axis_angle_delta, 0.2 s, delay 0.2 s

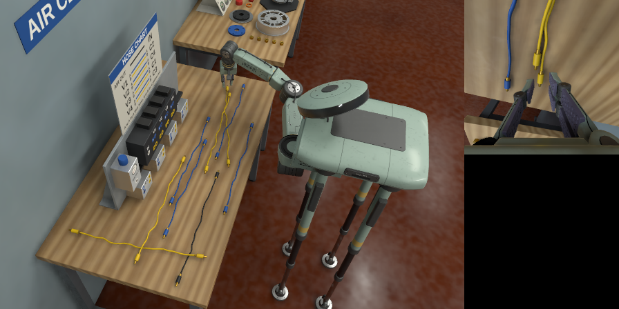R 654 -496 77, 6 -19 -98, 94 33 -1, 27. Base. Camera 216 1169 1528, 15 -63 -76, -96 -28 4

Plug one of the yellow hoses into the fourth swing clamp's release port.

position: 0.4 -1.1 -0.2; rotation: -0.87 -0.47 0.18 0.6
base: 0.0 0.0 0.0
